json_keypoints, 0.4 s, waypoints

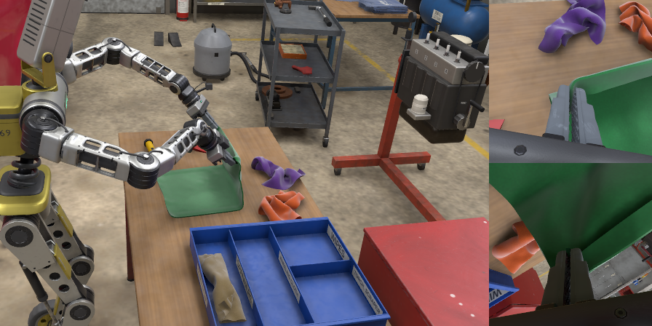R 640 -54 181, 65 23 -72, 4 94 34, 3. L 632 213 184, 64 -27 -73, -39 -92 0, 5. Base. Camera 224 -1705 1130, 24 84 -49, 97 -23 7
{"right": {"points": [560.9, -81.9, 267.5, 639.1, -64.7, 177.3, 640.0, -43.3, 185.1]}, "left": {"points": [555.6, 244.8, 270.6, 627.0, 201.3, 183.5, 636.7, 224.5, 183.6]}, "base": [0.0, 0.0, 0.000]}

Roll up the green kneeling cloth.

{"right": {"points": [513.4, -84.2, 322.0, 588.2, -62.6, 230.1, 588.9, -43.9, 237.3]}, "left": {"points": [509.4, 245.2, 323.3, 578.0, 197.8, 235.9, 589.5, 222.2, 235.8]}, "base": [-0.1, 0.0, 0.000]}
